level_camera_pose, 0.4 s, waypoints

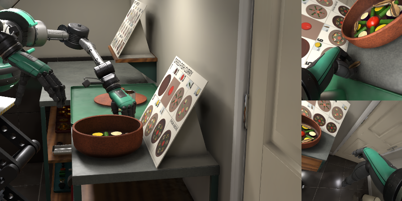R -289 334 1197, 1 100 0, 100 -1 -9, 96, tips 15 -12 123, 21 106 124, 4 106 125, -13 107 122, -28 104 102. L -104 567 1685, 5 100 4, -68 1 73, 7, tips 15 -31 124, 15 -61 125, 6 -44 69, -9 -40 61, -21 -40 55. Base. Camera 582, 0 27 96, 100 0 0
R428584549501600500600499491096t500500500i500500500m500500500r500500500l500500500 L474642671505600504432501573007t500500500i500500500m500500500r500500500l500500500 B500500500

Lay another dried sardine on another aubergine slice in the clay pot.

L474641671505600504432501573000t501491497i502508497m500500496r500499496l500499497
